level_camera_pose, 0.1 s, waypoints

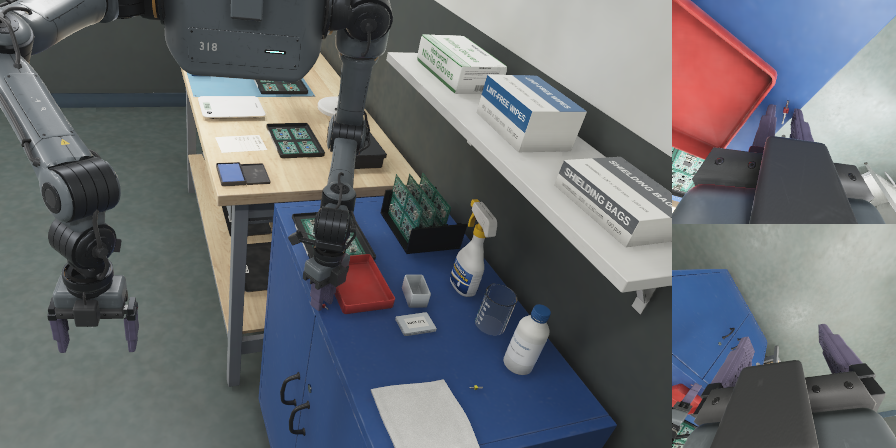R -290 732 651, 0 100 0, -99 0 -13, 94. L 84 886 965, 1 100 0, -70 0 -72, 24. Base. Camera 900, 7 57 82, 99 -13 0
R427683413500600500401500487094 L521722491501600500430500428024 B500500500

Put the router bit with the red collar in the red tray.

R427683412 L521721491501600500430500428000
